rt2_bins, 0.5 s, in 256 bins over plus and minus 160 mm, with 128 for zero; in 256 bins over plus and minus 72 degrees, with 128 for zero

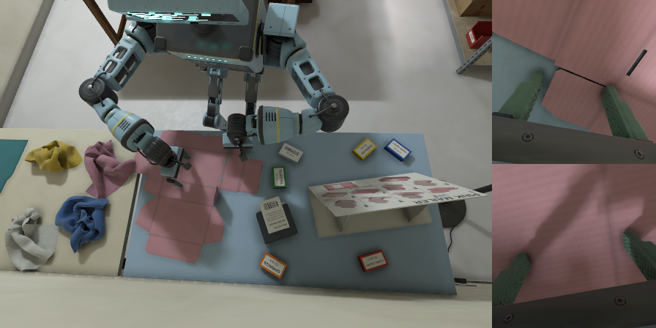R 556 -59 16, 0 13 -99, 100 2 0, 110. L 430 146 15, 2 -6 -100, 22 -97 6, 70. Base. Camera 809 312 980, -32 -12 -94, -20 98 -6

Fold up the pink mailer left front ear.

0 128 128 128 128 128 128 0 128 120 127 128 128 128 93 128 128 128
